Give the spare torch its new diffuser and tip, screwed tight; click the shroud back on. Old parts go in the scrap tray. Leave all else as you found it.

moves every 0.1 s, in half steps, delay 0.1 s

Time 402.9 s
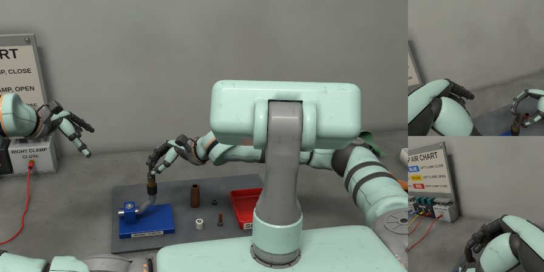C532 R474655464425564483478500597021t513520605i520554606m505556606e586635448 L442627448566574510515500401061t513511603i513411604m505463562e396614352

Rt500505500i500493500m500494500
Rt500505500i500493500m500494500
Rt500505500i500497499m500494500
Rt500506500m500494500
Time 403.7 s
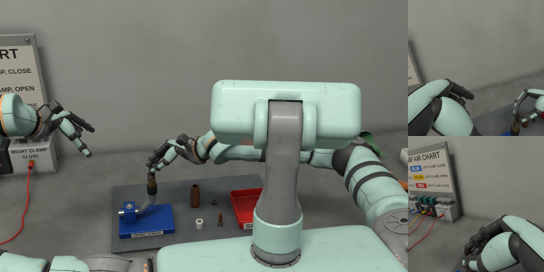C532 R474655464427565479473500596004t513530605i520547606m506546606e586635448 L442626449566574510515500401061t513511603i513411604m505463562e396614352

R500496500500466500500t505537476i494477488m497479486
R501496498500466500500
R503496499500466500500
R502496501499466502500
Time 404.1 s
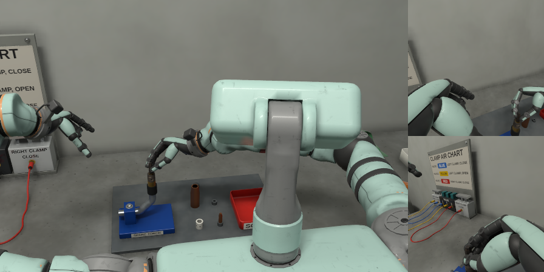C532 R474655464435565461449501586001t513532604i521546606m506546605e588632448 L442627449566574510515499401061t513511603i513411604m505463562e396614352

R502496501499466502500t506535478
R501496503502464501500
R499496502502464501500
R499496502499466502500
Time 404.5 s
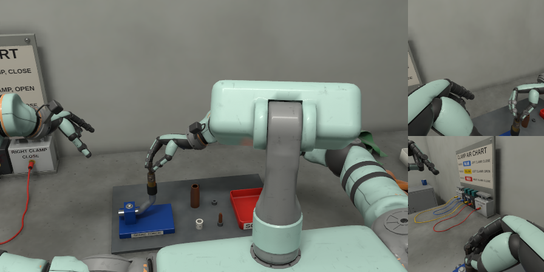C532 R473655465447565445428500569001t511533603i521546606m506546606e584635448 L442627448566574510515500401061t513511603i513411604m505463562e396614352

R500496500499466502500
R500496500500472500500
R503496499500486500500t509533479i494477488m497478485
R504496498
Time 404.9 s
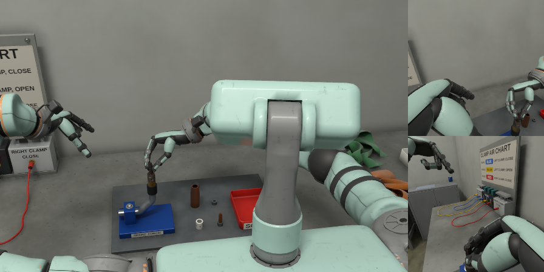C532 R473655465461564434414500551000t510533603i521546606m506547606e575639447 L442627449566574510515500401061t513511603i513411604m505463562e396614352

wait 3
Rt508527485i495481490m498481488
Rt503511496i498492497m499492496
Rt500499500i500501500m500501500
Rt500499500
Rt500499500i499502500m500502500
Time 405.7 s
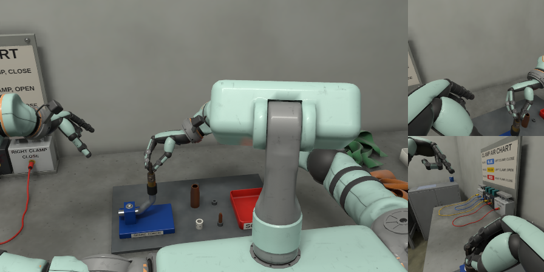C532 R473655465461564434414500551002t510532603i521547606m506547606e574639446 L442627448566574510515500401061t513511603i513411604m505463562e396614352

Rt500498500i499502500m500502500
Rt500495500i500505499m500506499
Rt502488501i499511499m500511499
Rt502484501i500514499m500514499
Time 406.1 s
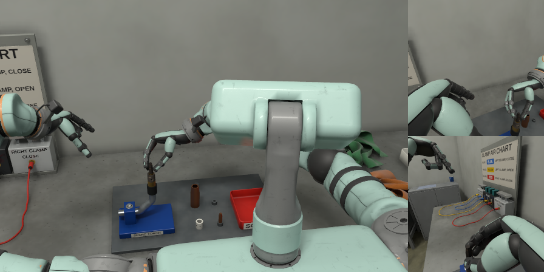C532 R473655465461564434414500551010t510528603i520551606m506552606e574639446 L442627448566574510515500401061t513511603i513411604m505463562e396614352

Rt502489501m500510500
hold
Rt501498500
hold
hold
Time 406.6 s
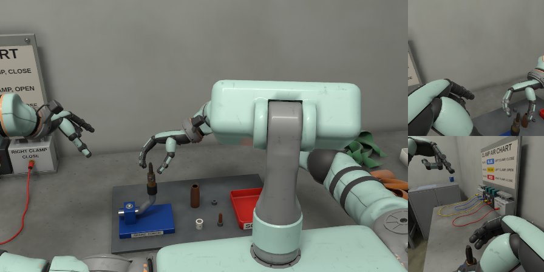C532 R473655465461564434414500551036t513515604i520564605m506564605e574639446 L442627448566574510515500401061t513511603i513411604m505463562e396614352

hold
R509492504500506500500
R517486511500514500500
R518488509500524500500
R517494504500532500500e548480507
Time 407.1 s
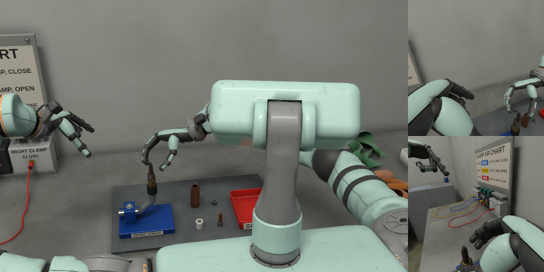C532 R475653467456564437418501558036t513515604i520564605m506564606e577638447 L442627448566574510515500401061t513511603i513411604m505463562e396614352

R517498499502534501500
R518500497500536500500i500499500
R515500495500534500500
R515500495500532500500
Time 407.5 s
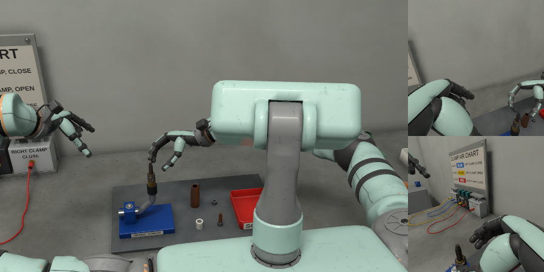C532 R478654467441565452437500578036t513515604i520564605m506564606e588632448 L442626448566574510515500401061t513511603i513411604m505463562e396614352

R512498496500528500500
R509498497500522500500
R507498497500514500500
hold
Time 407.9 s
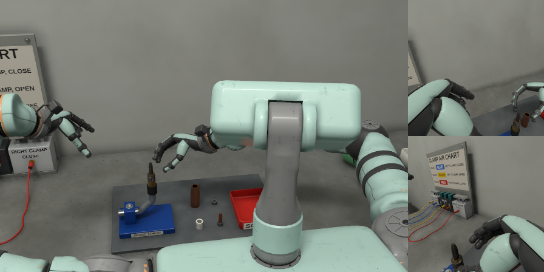C532 R479654467433564464453500588036t513515604i520563605m506564606e593625448 L442627448566574510515500401061t513511603i513411604m505463562e396614352

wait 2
Rt500499500i500501500m500499500
Rt500494501i499507501m499493497
Rt500486501i497516501m498479483
Rt500479500i495522499m499476470
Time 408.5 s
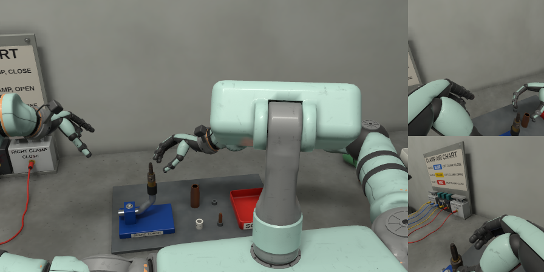C532 R480654467432565465454500589037t513514604i520565606m506562605e593625448 L442627448566574510515500401061t513511603i513411604m505463562e396614352

Rt500480498i494518497m501482465
Rm501494477
Rm501498490
Rm500499494
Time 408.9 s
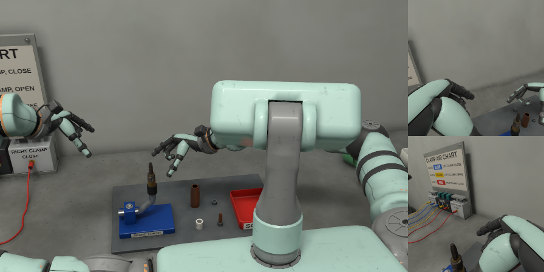C532 R480654467432565464454500589058t512492604i514588604m505538569e593625448 L442627448566574510515500401061t513511603i513411604m505463562e396614352

hold
R502498497t500505501i499495501
R496506495t500512501i499486502
R488516490t500516501i500482502
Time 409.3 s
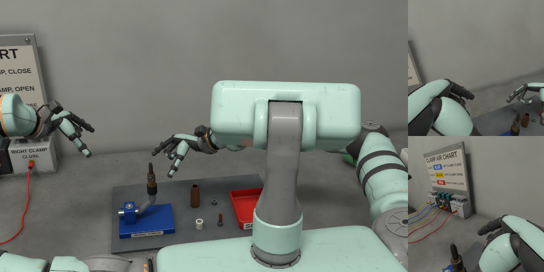C532 R480654467432565464454500589060t513490603i513589603m505537563e593625448 L442627448566574510515500401061t513511603i513411604m505463562e396614352

R481520488t500513500i500485501
R481520488t500512500i500488500
R486518489t500504500i500498500
R488512490t501517498i502486498m500500498
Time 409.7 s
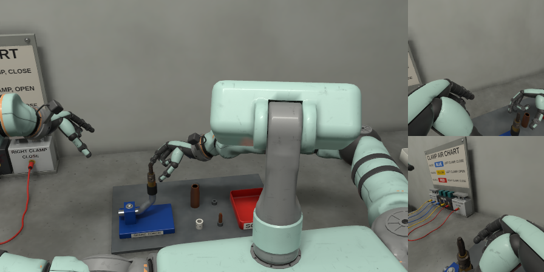C532 R475659465433565464454500589032t513507604i512568606m505537563e590629448 L442627448566574510515500401061t513511603i513411604m505463562e396614352

R493506493t500503500i500497500m500500499
R499500494t500503500m501500500
Rm500500501
hold
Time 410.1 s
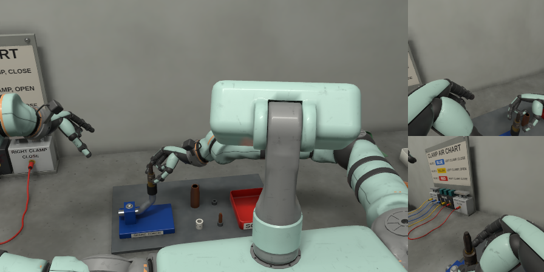C532 R473661464432565464454500589021t513515604i513562605m505537562e588631448 L442627448566574510515500401061t513511603i513411604m505463562e396614352

Rt500501500i500498500
Rt500505500i500494500
hold
Rt500505500i500494500
Rt500504500i500494500
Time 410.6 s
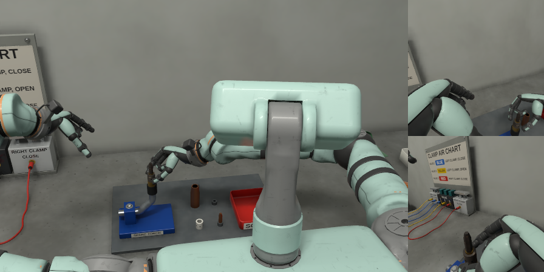C532 R473661464432565464454500589016t513519604i513559606m505537562e588631448 L442627448566574510515500401061t513511603i513411604m505463562e396614352

Rt500504500i500494500
Rt500504500i501494500
Rt500504500i501494500
Rt500504500i500498500
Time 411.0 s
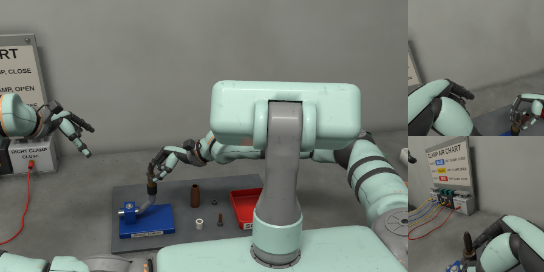C532 R473661464432565464454500589009t513523604i513553606m505537562e588631448 L442627448566574510515500401061t513511603i513411604m505463562e396614352

Rt500501500i500496499
Rt500504499i501492498m500500499
Rt500508498i501489497m500500497
hold
R504486498t501509498i502489497m500500497
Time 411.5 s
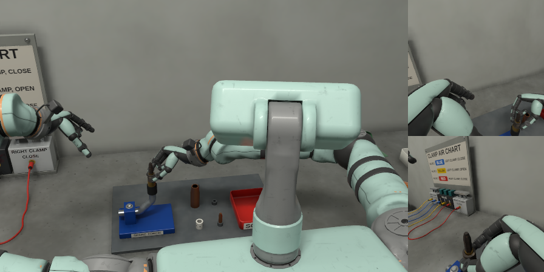C532 R473661464432565465454500589007t513525605i513551606m505537561e588631448 L442627449566574510515500401061t513511603i513411604m505463562e396614352

R504472498m500500497
R503456495
R505444496m500500497
R510442499
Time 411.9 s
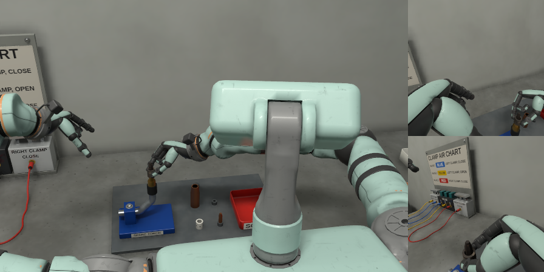C532 R473656464432565465454500589006t513525605i514551606m505537558e588627448 L442627449566574510515500401061t513511603i513411604m505463562e396614352

R521446501e514462497
R546460506500504500500i501489496m500500498e538472496
R571476512500510500500e562484492
R575500513500520500500
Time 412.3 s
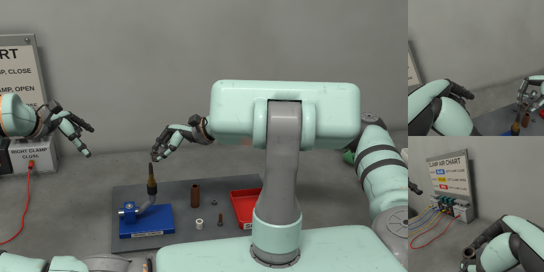C532 R478645465432565466455500589006t513525605i514550606m505537555e593620448 L442627448566574510515500401061t513511603i513411604m505463562e396614352

R570518509500528500500i501490497m500501498
R564528508498534499500
R559528507500536500500
R559526507500536500500
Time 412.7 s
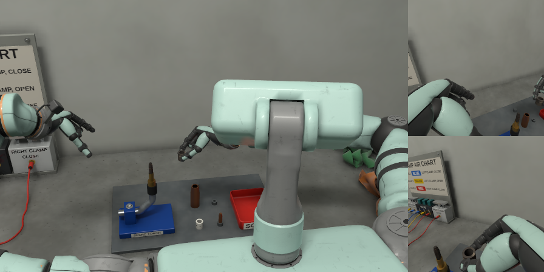C532 R494648468426565480474500597007t513524605i513550606m505538553e606622445 L443626448566574510515500401061t513511603i513411604m505463562e396614352

R561526506500536500500
R562528507501536498500
R561530508501536498500
R564534508500536500500
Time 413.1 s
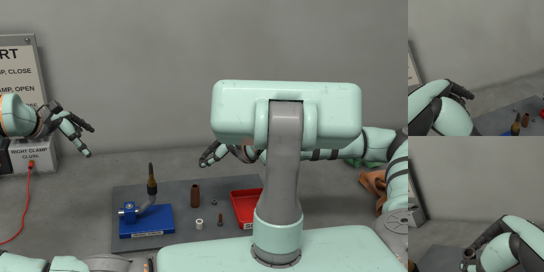C532 R505654471424565498498500600007t513524605i513550606m505538553e614627443 L442627448566574510515500401061t513511603i513411604m505463562e396614352

R567542510498536499500e528542487
R567550510499532497500e529572481
R567558510501526498500e532594468
R563566509500518500500e535598456
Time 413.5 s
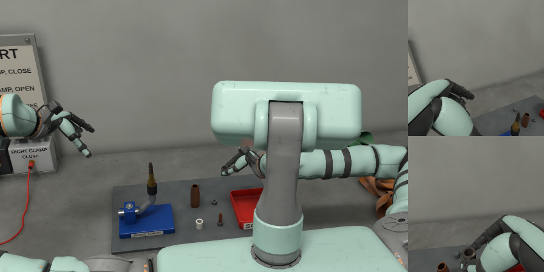C532 R519663474426565518524500597007t513524605i513550606m505538553e621637439 L442627448566574510515500401061t513511603i513411604m505463562e396614352

R556570510500510500500e534596448
R545560508e527578451
R536550504e522556459
R521530501e511532476
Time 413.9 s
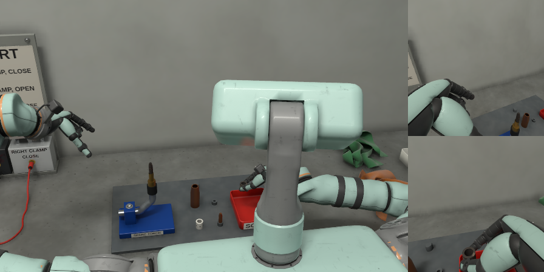C532 R533679476429566526534501594007t513524605i513550606m505538553e629657429 L443626448566574510515500401061t513511603i513411604m505463562e396614352

R507508500e501512491
Re498502499
R501498498500502500500
hold
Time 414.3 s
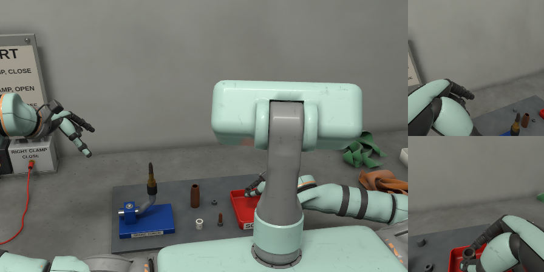C532 R536683477429565526535500594007t513524605i513550606m505538553e630661425 L442626448566574510515500401061t513511603i513411604m505463562e396614352

hold
R497516505503500499500
R492534509504500498500
R495538508
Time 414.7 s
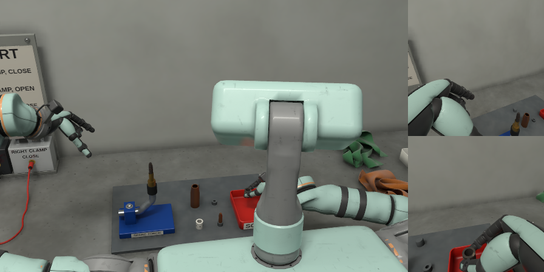C532 R535685478429565527535500594007t513524605i513550606m505538553e630662425 L442626448566574510515500401061t513511603i513411604m505463562e396614352

R499534502
R501526498e498508496
R502518497
R501508498
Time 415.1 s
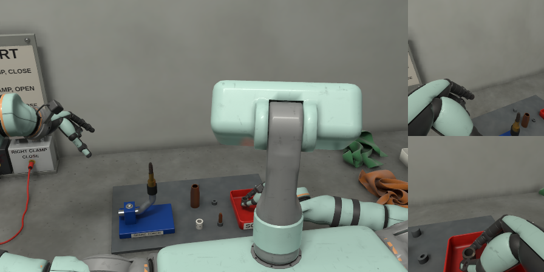C532 R534693479430566528535499594007t513524605i513550606m505538553e628666424 L442627448566574510515500401061t513511603i513411604m505463562e396614352

hold
hold
hold
Rt500505499i501495499 Lt500495501i500505501
Rt499500500i500499500 Lt500489501i500510501
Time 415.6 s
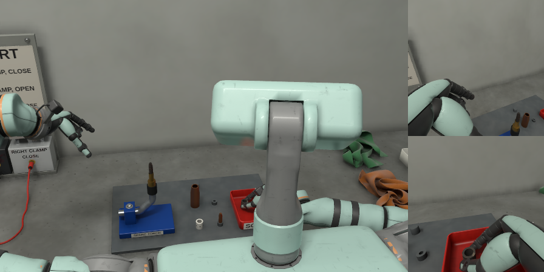C532 R534694479430566528535498593007t513524605i513550606m505538553e628667424 L442627448566574510515500401060t513510603i513411604m505463562e396614352

Rt500499500i500501500 Lt500488501i500512501
Rt500498500i500501500 Lt500487500i500513500
Rt501498500i500502500 Lt500488500i500513500
Rt501497500i500503500 Lt500488500i500513500
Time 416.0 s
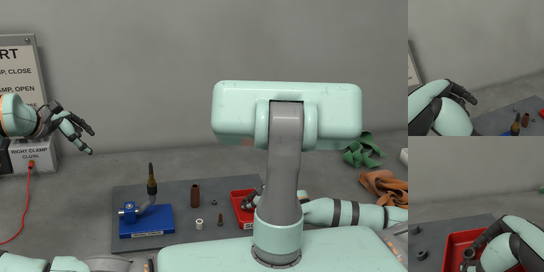C532 R534694479430566528535498593010t513522605i513552606m505538553e628667424 L442627448566574510515500401038t513496605i513427605m505463562e396614352

Rt500493499i499509499m500499503 Lt500487500i500512500
Rt500489499i500513499 Lt500490500i500505500
Rt500493499m500499506 Li500505500
Rt500497500m500500505 Lt501491498i501513497m500500499
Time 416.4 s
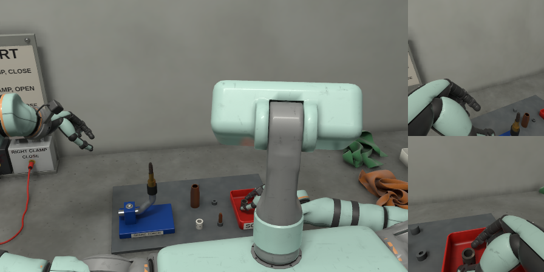C532 R534694479430566528535498593023t513514604i513562606m505537555e628667424 L442627448566574510515500401019t513482605i513439605m505463562e396614352

Ri500502500m500500505 Lt499500500i500502500m500500501
Rm500500504 Lt500491498i500508498m500500499
Re497516491 Lt499502501i499495502m500500501
Re488548471 Li499496501
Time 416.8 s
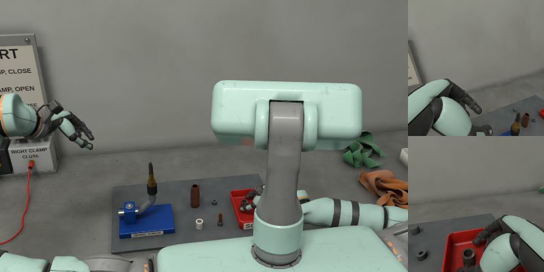C532 R534694479430566528535498593026t513513604i513566605m505537561e628667424 L442627448566574510515500401008t513476604i513446604m505464562e396614352

Re479572455
Re470578450
Re461576446
R504488498e461560454 L507498500500500504500
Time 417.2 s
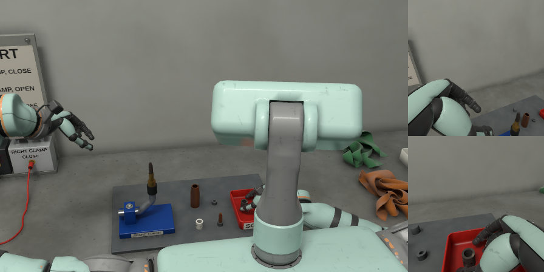C532 R534694479430566527535499594025t513513604i513566605m505537562e624680415 L442627448566574510515500401014t512479605i513441605m505464563e396614352

R507466497e479524484 L520504506497496512500
R512446493500498500500 L535508513494494520500
R518434487500494500500 L546510520492492528500
R527436477502488501500 L553510522491490532500
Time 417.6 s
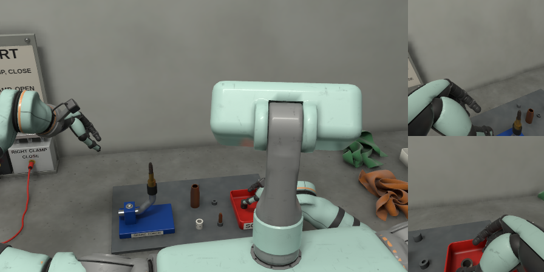C532 R536686478430566526534499594025t513513604i513566605m505537562e619686411 L447629451557582509518498402015t512480605i513441605m505463563e396615358

R539450461501476503500 L554508523493490533500
R547462449499468502500 L555508521494490534500
R550470444499464502500 L555510521493490533500
R548474443499462502500 L553510522493490533500
